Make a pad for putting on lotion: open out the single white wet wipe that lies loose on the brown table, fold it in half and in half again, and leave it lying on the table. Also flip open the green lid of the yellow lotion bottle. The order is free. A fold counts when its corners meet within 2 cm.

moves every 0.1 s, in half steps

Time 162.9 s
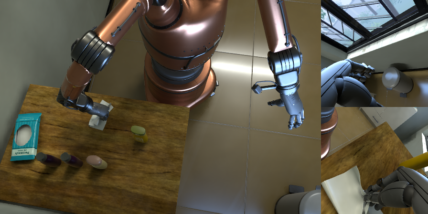C569 R431773349490599502597510479000t513538605i519542606m503536604r489538602e448660355 L591708325500600500442500582081t513510603i518411604m503411605r489410602e556625410

hold
R500500500500498498500
R498504500497500486500t501519492i497486494
R496510502494500474500t501518493m501497499
R494512502492500467500t501517493i497487494
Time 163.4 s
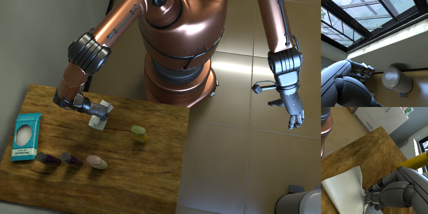C569 R431775349503600500598497479000t512538605i517543606m503536604r489538602e445665356 L591708325500600500442500582081t513510603i518411604m503411605r489410602e556625410

R496512502492500465500m501497499
R498512502492500467500t501517494i498487495
R500510502494500472500t500517494i495490496m500498499
R504506500497500488500t500511496i495494498m500502500r500503500
R508504499502502504500t500504498i497498499m500505500r500504500
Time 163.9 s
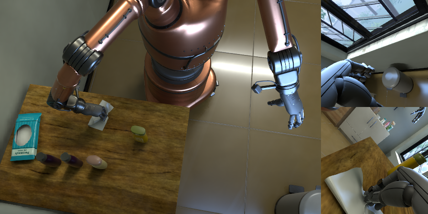C569 R432777349525597495595475480000t512537605i517542605m503536604r489538602e436676362 L591708325500600500442500582081t513510603i518411604m503411605r489410602e556625410

R510502499501502508500t501491499i500509500m500514501r499512500
R510500499502500506500t500496499i500503500m500508501r500505500
R506500498t500484499i499510498m501515500r500513501
R506500498500500504500t500489500i500505499m501509501r501504500
R506498498t500481499i500511499m500512500r501511500
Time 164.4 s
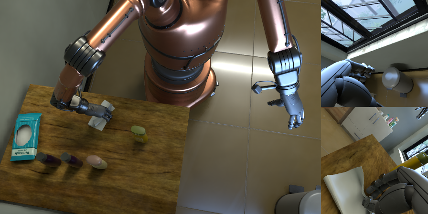C569 R434777349519598496596480479012t513528603i518552605m504553605r489552602e438673360 L591708325500600500442500582081t513510603i518411604m503411605r489410602e556625410

R506498498i500506501m500506501r500506500
R506500500t500481499i500509501m499508500r500509500
R506500500t500484499i500506500m500506500r500507500
R506500500500500496500t501486500i500506500m500506500r500507500
R504500500500500494500r500504500
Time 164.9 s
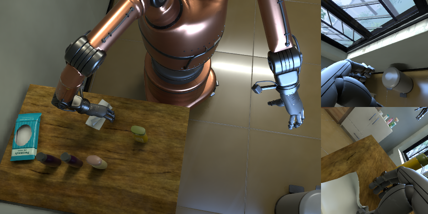C569 R436776348521598496596479480041t513509602i518562605m504563605r489563602e439672359 L591708325500600500442500582081t513510603i518411604m503411605r489410602e556625410

R502500500t501495501
Rt500498501
R500498502t500499501
R502490502t500500501
R502480500t500502501
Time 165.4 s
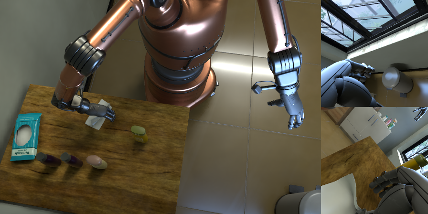C569 R436774348521598496595478479044t513507604i518564605m504564605r489564602e439672359 L591708325500600500442500582081t513510603i518411604m503411605r489410602e556625410

R502470498t500502501i500499500m500499500r500497500
R498462496501500508500t500505501i500502500m500502500r500502500
R494460494503500518500
R487458489506500530500
R481460489509500539500
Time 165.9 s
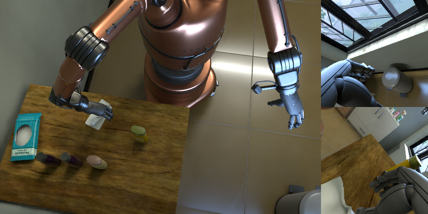C569 R434766347508600498597491479040t513512605i518565605m504565605r489565602e444659357 L591708325500600500442500582081t513510603i518411604m503411605r489410602e556625410

R483468491508500533500
R488478493504500522500
R492490495503498512500
hold
hold
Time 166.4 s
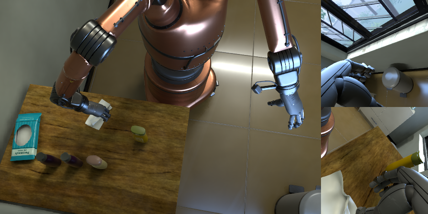C569 R431761345490599502597510480040t513513605i518565605m504566605r489566602e451650356 L591708325500600500442500582081t513510603i518411604m503411605r489410602e556625410

hold
R495502508497504492500t499512500i500488500m500488500r500488500
R489506515493510483500
R480510527490516469500t500512500i500489500m500488500r500489500
R474514534485520459500t500505499i500497499m500498499
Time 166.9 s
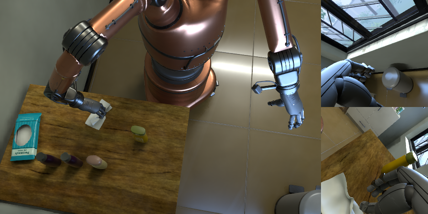C569 R428762349507600497595493471017t513524605i518554606m504554605r489554602e444655359 L591708325500600500442500582081t513510603i518411604m503411605r489410602e556625410

R469516538483522455500t500503500i500498500m500498500
R471518538481522455500t500502499i500497499m500498499
R476520534483520459500t500501500i500499500m500498500
R482522527486518467500t500504499i500498500
R493526516493510480500t500499500i500501500m500501500
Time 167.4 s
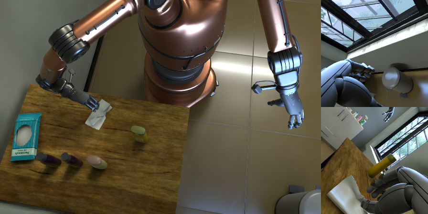C569 R423768357539590479579455459012t513528604i518552605m504552605r489553602e425674372 L591708325500600500442500582081t513510603i518411604m503411605r489410602e557625410

R502530506497504490500t500499500m500500501
R506530498
R506528496
R506522496
R504518500m500500499
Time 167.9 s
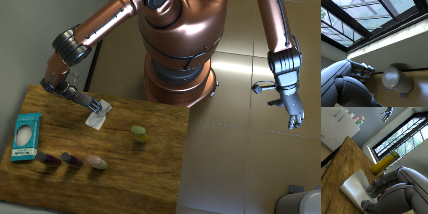C569 R424774357542588478578453459014t513526604i518553605m504552606r489553602e424683375 L591708325500600500442500582081t513510603i518411604m503411605r489410602e556625410

R502512500
R502508498502500502500t500498500i500502500m500502499r500502500
R506504498505500510500
R508502497509500517500t500493501i500504500m500504500r500504500
R508500495511500521500t500492501
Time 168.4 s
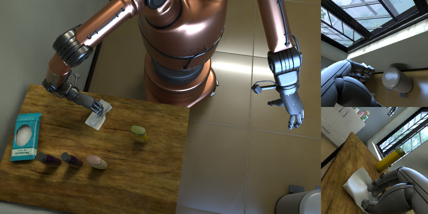C569 R425776356534592482582461457016t513526603i518555605m504555605r489556602e425681372 L591708325500600500442500582081t513510603i518411604m503411605r489410602e556625410

R508502497511500521500t500489501i500504500m500505500r500504500
R508502497511500519500t499489501
R508502497511500519500t499486501i500504500m500505500r500504500
R508504497511500519500t499487501
R506504496509500517500t500485501i500505501m500504501r500505500
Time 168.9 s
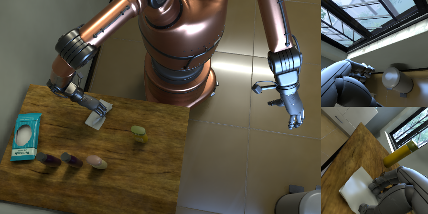C569 R427776355517598491587481454030t512518604i518560605m504561605r489561602e432672365 L591708325500600500442500582081t513510603i518411604m503411605r489410602e556625410

R506506496509500517500
R506506498509500517500t500487500i500504500m500504500r500504500
R506508498509500515500t500488500
R504508498507500513500
R502506500507500511500t500494500
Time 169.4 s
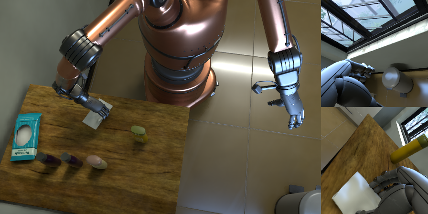C569 R428777355503600498588496453046t512507604i518565605m503565605r489565602e437666361 L591708325500600500442500582081t513510603i518411604m503411605r489410602e556625410

R500506500505498508500t500504500i500498500m500499500r500494500
Rt501509500
hold
hold
Rt500506500i500499500m500498500
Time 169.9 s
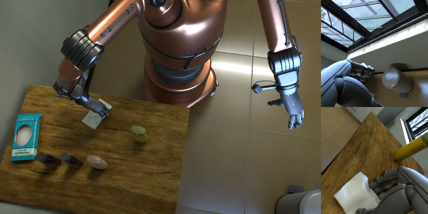C569 R428777355500600500588500453040t513511604i518563605m503565605r489559602e439665360 L591708325500600500442500582081t513510603i518411604m503411605r489410602e556625410

R502502500
Ri500498500r500499500
Rm500498500r500498500
hold
Rr500498500
hold
Rt500502500
R502498500
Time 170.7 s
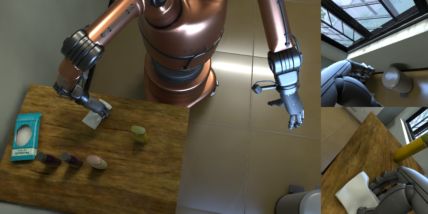C569 R428777355500600500588500453035t512514604i518561605m504562605r489557602e439665360 L591708325500600500442500582081t513510603i518411604m503411605r489410602e556625410

R502490498r500499500
R500478496500500500500
R498464494500500502500t500499500i500503500m500502500r500502500
R491454487502500504500t500498500i500504500m500504500r500507500
R481448479504500506500
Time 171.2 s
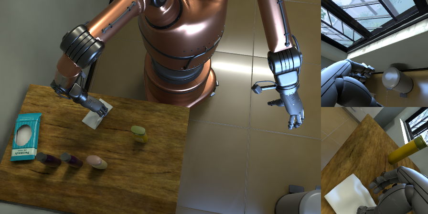C569 R427770353499600501588501453036t512515604i518563605m504563605r489558602e441659360 L591708325500600500442500582081t513510603i518411604m503411605r489410602e556625410

R481454479504500506500m500502500r500507500
R485466485
R491480491502500502500
hold
hold
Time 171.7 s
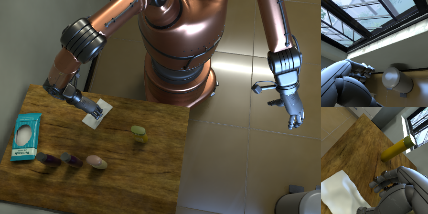C569 R424762350495600503588505453039t512514604i518565605m504565605r489565602e443653360 L591708325500600500442500582081t513510603i518411604m503411605r489410602e556625410

R502500504498514500500t500503500i500498500m500498500r500498500
R503502508498532500500t500504500i500499500m500499500
R507504515496550500500t500505500i500498500
R511506519496564500500t500502500
R511506521496572500500t500503500i500498500m500499500
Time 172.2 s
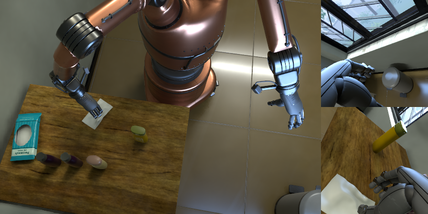C569 R425764352497600502567504426033t513518604i518563605m504564605r489563602e441650362 L591708325500600500442500582081t513510603i518411604m503411605r489410602e556625410

R511506521496576500500t500499500i500499500m500498500
R511506521496576500500
R511506521494574500500
R511506521494574500500
R511506521496576500500
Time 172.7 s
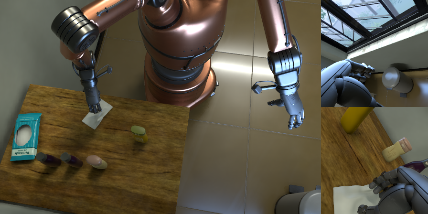C569 R428765358498600499502499400033t512517604i518562605m504562605r489563602e439648364 L591708325500600500442500582081t513510603i518411604m503411605r489410602e556625410

R509506519496574500500e513514485
R509506519496570500500
R507504517496556500500
R505504512498540500500
R502502506500520500500
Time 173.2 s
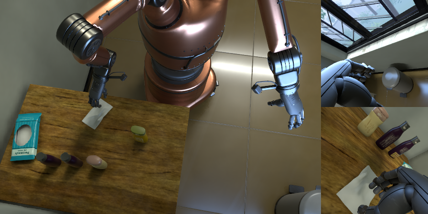C569 R430767362499600497448497415033t512517604i518562605m504562605r489563602e442651361 L591708325500600500442500582081t513510603i518411604m503411605r489410602e556625410

hold
hold
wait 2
R502506498
R502514498
R504524498
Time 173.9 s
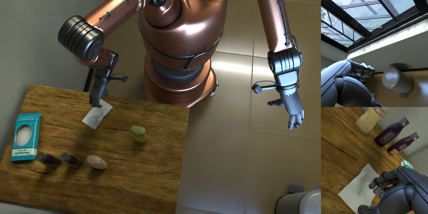C569 R430768362498600498446497416033t512517604i518562605m504562605r489563602e442653361 L591708325500600500442500582081t513510603i518411604m503411605r489410602e556625410

R504532498
R502530498
R502524500
R500518500
R500516500
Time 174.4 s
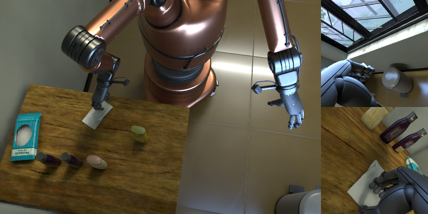C569 R431776362498600498446497416033t512517604i518562605m504562605r489563602e442660359 L591708325500600500442500582081t513510603i518411604m503411605r489410602e556625410

R500512500
R500506500
hold
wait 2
Rt500504500i500496500m500496500r500494500
R500502502
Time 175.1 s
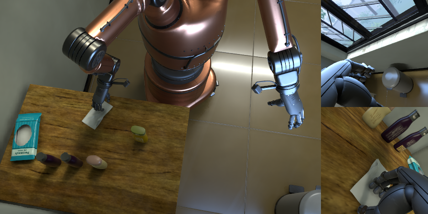C569 R431777362498600498446497416033t512517604i518562605m504562605r489563602e442662359 L591708325500600500442500582081t513510603i518411604m503411605r489410602e556625410

Ri500496500m500496500r500494500
Rt500505500i500496500m500496500r500494500
Ri500496500m500496500r500494500
Rt500501500i500496500m500496500r500494500
Ri500496500m500496500r500494500
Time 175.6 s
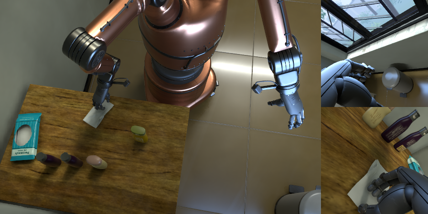C569 R431777362499600498446497416024t513519605i518555605m504555605r489552603e442662359 L591708325500600500442500582081t513510603i518411604m503411605r489410602e556625410

Ri500496500m500496500r500494500
Ri500496500m500496500r500494500
Ri500495500m500495500r500494499
Ri500495500m500495500r500494499
Ri500495500m500495500r500494500
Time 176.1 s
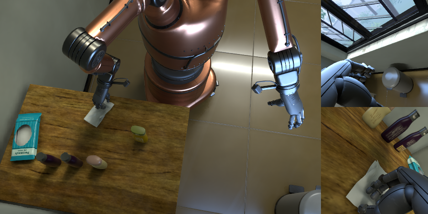C569 R431777362499600498446497416019t513518605i518550605m504550605r489545602e442662359 L591708325500600500442500582081t513510603i518411604m503411605r489410602e556625410

R500504500i500495500m500495500r500495500
Ri500495500m500495500
Ri500495500m500495500
Rt500501500i500494499m500495500
Ri500494499m500495500
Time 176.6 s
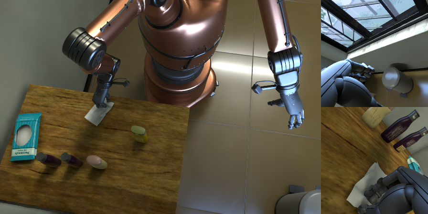C569 R431777362498600497446497416013t513518605i518543606m504542605r489539602e442662359 L591708325500600500442500582081t513510603i518411604m503411605r489410602e556625410

Rt500508499i500498499m500500499
Rt501514498i499496499m500499499
Rt501520496i499495498m500498498
Rt501518496i499494498
R500502500m500497499
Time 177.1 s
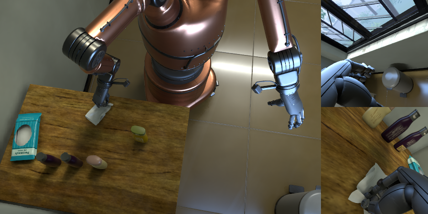C569 R431777362499600498446497416000t513527604i517538604m503539604r489539602e442662359 L591708325500600500442500582081t513510603i518411604m503411605r489410602e556625410

Rt501513496i499493497m500497499
Rm500496499
Ri500493497
Rt501514496i500492497
Rm501497499
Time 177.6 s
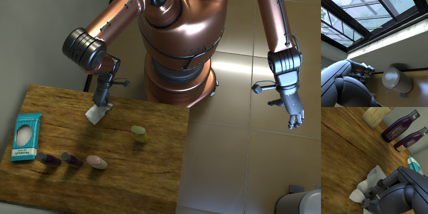C569 R431777362498600498446497416000t513528604i516538604m503537604r489539602e442662359 L591708325500600500442500582081t513510603i518411604m503411605r489410602e556625410

Rm501497499
hold
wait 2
R500498500504500496500t502516494i501490495m501496498
R498492500513500491500t502517494i501489495
R498490498521500483500t502518494m501495498
